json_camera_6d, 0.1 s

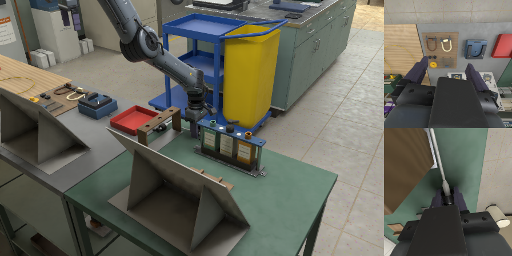R 21 21 1422, 3 86 52, 55 -45 71, 29. L -557 -475 1576, 1 85 53, 69 38 -62, 94. Base. Camera 782, -1 -85 -53
{"right": {"position": [0.021, 0.021, 1.422], "rotation": [-0.838, -0.260, 0.480, 0.545, -0.449, 0.708], "gripper": 0.029}, "left": {"position": [-0.557, -0.475, 1.576], "rotation": [0.728, -0.368, 0.578, 0.685, 0.379, -0.622], "gripper": 0.094}, "base": [0.000, 0.000, 0.000]}

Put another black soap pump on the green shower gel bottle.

{"right": {"position": [0.021, 0.018, 1.421], "rotation": [-0.838, -0.260, 0.480, 0.545, -0.448, 0.708], "gripper": 0.000}, "left": {"position": [-0.557, -0.475, 1.576], "rotation": [0.728, -0.368, 0.578, 0.685, 0.379, -0.622], "gripper": 0.094}, "base": [0.000, 0.000, 0.000]}
